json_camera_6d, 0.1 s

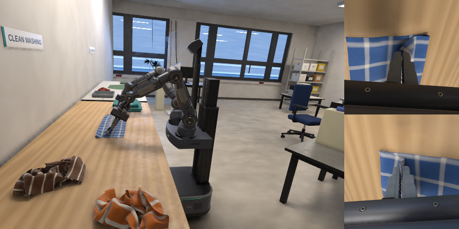R -487 -53 1692, -53 84 14, 82 47 32, 3. L -384 78 1241, -53 84 14, -82 -47 -32, 2. Base. Camera 1318, 7 -96 -28
{"right": {"position": [-0.487, -0.053, 1.692], "rotation": [-0.203, -0.288, 0.936, 0.825, 0.465, 0.322], "gripper": 0.003}, "left": {"position": [-0.384, 0.078, 1.241], "rotation": [0.205, 0.287, -0.936, -0.823, -0.466, -0.324], "gripper": 0.002}, "base": [0.000, 0.000, 0.000]}

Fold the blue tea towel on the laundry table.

{"right": {"position": [-0.475, -0.043, 1.700], "rotation": [-0.203, -0.285, 0.937, 0.844, 0.435, 0.315], "gripper": 0.001}, "left": {"position": [-0.372, 0.092, 1.247], "rotation": [0.205, 0.283, -0.937, -0.844, -0.434, -0.316], "gripper": 0.000}, "base": [0.000, 0.000, 0.000]}
